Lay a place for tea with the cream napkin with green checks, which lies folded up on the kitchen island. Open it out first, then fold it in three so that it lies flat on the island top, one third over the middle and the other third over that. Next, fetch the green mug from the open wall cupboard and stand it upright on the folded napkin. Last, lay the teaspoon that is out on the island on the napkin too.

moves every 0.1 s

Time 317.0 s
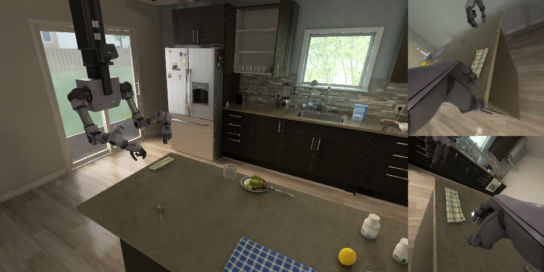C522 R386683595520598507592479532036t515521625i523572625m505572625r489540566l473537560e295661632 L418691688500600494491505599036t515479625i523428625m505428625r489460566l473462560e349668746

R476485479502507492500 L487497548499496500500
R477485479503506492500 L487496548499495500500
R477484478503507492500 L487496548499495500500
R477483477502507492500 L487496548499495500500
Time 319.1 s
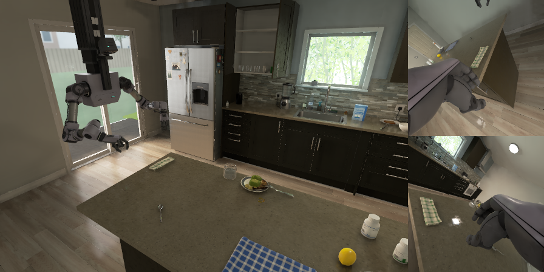C522 R368656578542591506590458513036t515521625i523572625m505572625r489540566l473537560e263648614 L407674725502600492478508597035t515479625i523428625m505428625r489460566l473462560e346638810

R501479500e500478500 L500479500e499479499
R500484500e500480502 L500483500e497482497
R500489500e499484502 L500489500e496488496
hold
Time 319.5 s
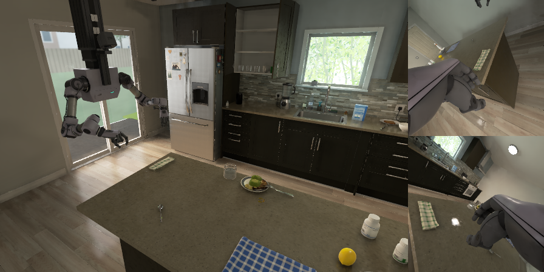C522 R368649578542591506590458513036t515521625i523572625m505572625r489540566l473537560e264639614 L407666725502600492478509597035t515479625i523428625m505428625r489460566l473462560e345630809

hold
hold
hold
L500500500
R500500500t500499500i500502501
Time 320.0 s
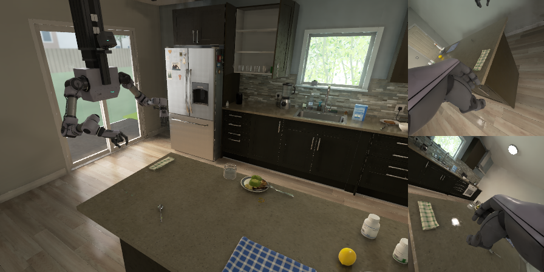C522 R368649578542591506590458513036t515521625i523572625m505572625r489540566l473537560e263639614 L407667725502600492478509597035t515479625i523428625m505428625r489460566l473462560e345630809

Rt500492501i501510502m500505501r500499505l500500501
Rt500481501i502518502m500516502r500502527l501498514
Rt500474500i503526499m500525502r499528551l499510538
Rt500477498i502523497m500526499r496557548l492543546
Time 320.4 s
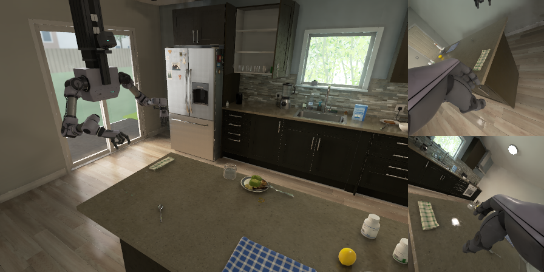C522 R368649578542591506590458513081t515499626i525597627m505593627r488553609l473540590e264639614 L407667725502600492478509597035t515479625i523428625m505428625r489460566l473462560e345630809

Rt500485497m500518498r495556526l487563527
Rr497538504l490548505
Rr498517498l495524494
Rl498509496
